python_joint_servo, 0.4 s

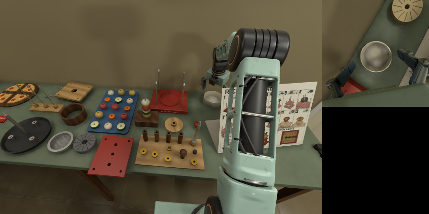R joints 8 48 0 75 -11 46 42, 679 -131 64, 18 -17 -97, -68 -73 0, 138. Torso joints 380. Base. Head 4 46. Camera 0 140 637, 69 5 -72, 7 -100 0
arm.servo_j([0.135, 0.831, -0.004, 1.301, -0.197, 0.810, 0.731])
arm.gripper.move(0.138)
torso.move(0.380)
base.move(0.000, 0.000, 0.000)
head.move(0.069, 0.804)

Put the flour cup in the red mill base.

arm.servo_j([0.145, 0.874, 0.015, 1.319, -0.230, 0.752, 0.763])
head.move(0.072, 0.803)
